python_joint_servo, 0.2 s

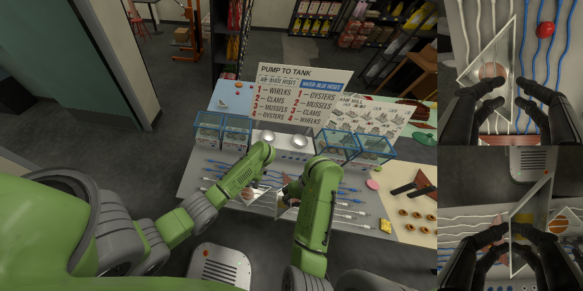R joints 5 -38 70 85 111 159 15, 393 -217 1001, -1 0 -100, 0 100 0, 0, tips 19 -6 145, 18 6 145, -18 6 145, -18 -7 145. L joints -34 1 49 51 135 126 -8, 474 -54 925, 0 0 -100, 100 5 0, 16, tips 19 16 147, 18 -16 146, -18 -16 146, -18 16 146. Torso joints 816. Base. Camera 119 30 1655, 58 14 -80, 24 -97 0
right.servo_j([0.092, -0.670, 1.224, 1.488, 1.929, 2.776, 0.268])
right.gripper.move(0.000)
right.move_thumb(0.019, -0.006, 0.145)
right.move_index(0.018, 0.006, 0.145)
right.move_middle(-0.018, 0.006, 0.145)
right.move_ring(-0.018, -0.007, 0.145)
left.servo_j([-0.597, 0.022, 0.862, 0.882, 2.355, 2.199, -0.134])
left.gripper.move(0.016)
left.move_thumb(0.019, 0.016, 0.147)
left.move_index(0.018, -0.016, 0.146)
left.move_middle(-0.018, -0.016, 0.146)
left.move_ring(-0.018, 0.016, 0.146)
torso.move(0.816)
base.move(0.000, 0.000, 0.000)

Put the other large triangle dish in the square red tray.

right.servo_j([0.093, -0.672, 1.227, 1.487, 1.928, 2.777, 0.266])
right.move_thumb(0.019, 0.022, 0.126)
right.move_index(0.018, -0.034, 0.113)
right.move_middle(-0.018, -0.034, 0.113)
right.move_ring(-0.018, 0.034, 0.113)
left.servo_j([-0.596, 0.022, 0.858, 0.882, 2.358, 2.194, -0.131])
left.move_thumb(0.019, 0.016, 0.146)
left.move_middle(-0.018, -0.017, 0.146)
